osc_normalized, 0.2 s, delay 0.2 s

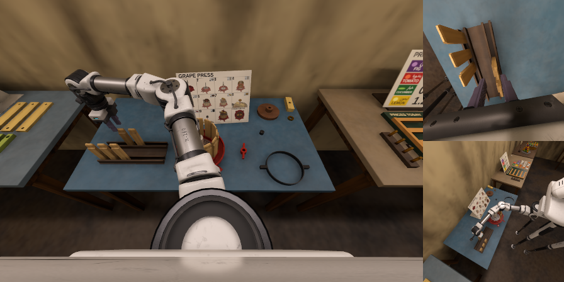R 700 444 947, 0 -1 -100, 100 0 0, 32. Base. Head 0 54. Camera 243 0 1466, 58 0 -81, 0 -100 0

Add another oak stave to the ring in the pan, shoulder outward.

[0.043, 0.013, -0.105, 0.000, 0.000, 0.000, 0.42, 0.000, 0.000, 0.000, 0.000, 0.000]
